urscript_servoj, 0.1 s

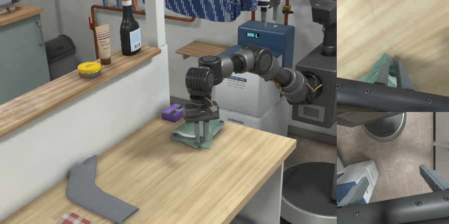R joints 159 -6 -121 67 66 107 -57, 312 51 207, 0 0 -100, 0 100 0, 110. L joints 165 46 108 43 -19 87 38, 176 866 41, -4 3 -100, 71 70 0, 15. Torso joints 368. Camera -604 2133 879, 52 -73 -44, -82 -57 -4
servoj([2.7721, -0.1011, -2.1111, 1.1711, 1.1535, 1.8611, -0.9930]) # right
rq_move(0) # right
servoj([2.8782, 0.8084, 1.8889, 0.7457, -0.3341, 1.5270, 0.6639]) # left
rq_move(219) # left
set_torso([0.368])

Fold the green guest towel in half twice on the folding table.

servoj([2.8823, 0.7599, 1.8958, 0.7954, -0.4190, 1.5310, 0.7432]) # left
rq_move(199) # left
